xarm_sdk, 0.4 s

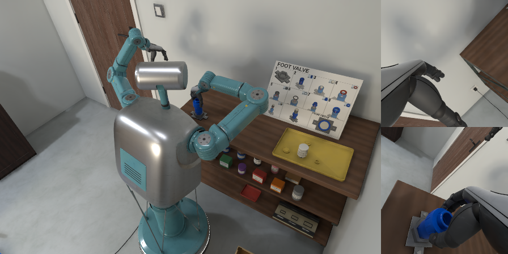R 432 82 99, 0 0 -100, 34 94 0, 50, tips 15 14 124, 24 78 125, 6 78 125. L 440 368 261, 0 0 -100, -100 0 0, 96, tips 15 12 123, 21 -106 124, 4 -106 125. Base. Camera -436 -739 999, 51 54 -67, 66 -75 -10
right.set_servo_cartesian([432.4, 82.5, 99.0, 180.0, 0.0, 160.0])
right.set_gripper_position(440)
right.move_thumb(15.1, 13.6, 124.0)
right.move_index(23.6, 78.1, 125.3)
right.move_middle(6.1, 78.4, 125.2)
left.set_servo_cartesian([439.6, 368.2, 261.4, -180.0, 0.0, -90.0])
left.set_gripper_position(850)
left.move_thumb(15.1, 12.0, 123.1)
left.move_index(21.2, -105.6, 124.2)
left.move_middle(4.1, -106.2, 125.3)
base.move(0.0, 0.0, 0.0)

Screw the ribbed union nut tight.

right.set_servo_cartesian([432.4, 82.5, 99.2, 180.0, 0.0, 145.7])
right.set_gripper_position(302)
right.move_thumb(19.1, 57.0, 110.1)
right.move_index(21.6, 56.2, 120.3)
right.move_middle(6.0, 57.5, 118.2)
left.set_servo_cartesian([439.5, 368.3, 261.4, -180.0, 0.0, -90.0])
